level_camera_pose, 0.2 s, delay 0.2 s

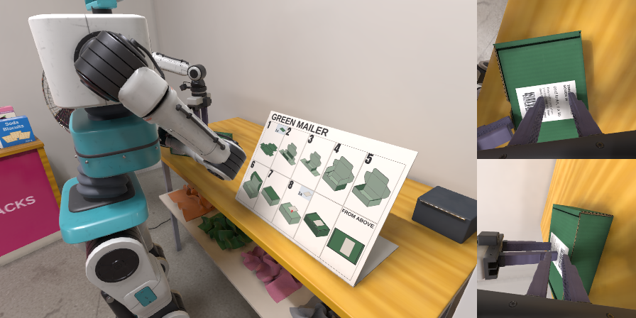R -186 381 1056, 21 35 91, -14 94 -32, 20. L -175 398 1155, 0 100 1, 39 0 92, 46. Base. Camera 1264, -1 42 91, 100 3 0
R454595514521535591486594468020 L456600539500600501539500592046 B500500500

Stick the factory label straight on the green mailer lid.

R470589507519542589485591461050 L455600535500600500539500592046
